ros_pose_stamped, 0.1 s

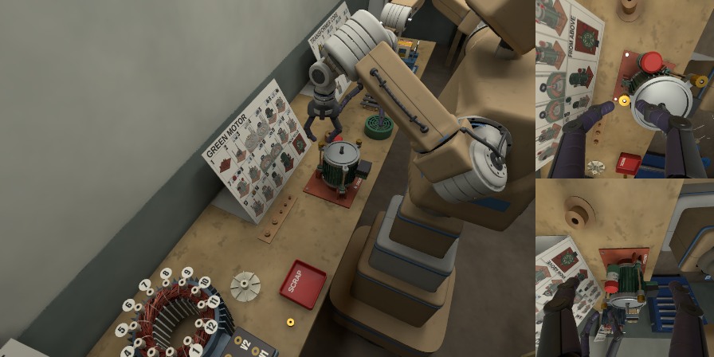R 312 -117 181, 5 54 -84, -100 9 0, 126, tips 0 -75 146, 0 74 147. L 383 49 190, 0 0 -100, -96 -29 0, 30, tips 0 24 146, 0 -23 146. Base. Camera 124 745 862, 37 -54 -76, -87 -48 -9
right_pose: {position: {x: 0.3119, y: -0.1168, z: 0.1809}, orientation: {x: -0.646, y: 0.709, z: 0.193, w: 0.208}}
right_gripper: {position: 0.1261}
right_thumb: {thumb_x: 0.0000, thumb_y: -0.0748, thumb_z: 0.1458}
right_index: {index_x: 0.0000, index_y: 0.0741, index_z: 0.1467}
left_pose: {position: {x: 0.3830, y: 0.0487, z: 0.1899}, orientation: {x: -0.802, y: 0.597, z: -0.001, w: 0.001}}
left_gripper: {position: 0.0299}
left_thumb: {thumb_x: 0.0000, thumb_y: 0.0239, thumb_z: 0.1459}
left_index: {index_x: 0.0000, index_y: -0.0227, index_z: 0.1465}
base: {forward: 0.0000, left: 0.0000, turn_left: 0.000}

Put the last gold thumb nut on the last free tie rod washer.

right_pose: {position: {x: 0.3119, y: -0.1169, z: 0.1808}, orientation: {x: -0.646, y: 0.709, z: 0.193, w: 0.208}}
right_gripper: {position: 0.1255}
right_thumb: {thumb_x: 0.0000, thumb_y: -0.0747, thumb_z: 0.1458}
right_index: {index_x: 0.0000, index_y: 0.0736, index_z: 0.1468}
left_pose: {position: {x: 0.3817, y: 0.0542, z: 0.2118}, orientation: {x: -0.818, y: 0.576, z: 0.000, w: 0.001}}
left_gripper: {position: 0.0302}
left_thumb: {thumb_x: 0.0000, thumb_y: 0.0233, thumb_z: 0.1459}
left_index: {index_x: 0.0000, index_y: -0.0228, index_z: 0.1464}
base: {forward: 0.0000, left: -0.0001, turn_left: 0.000}
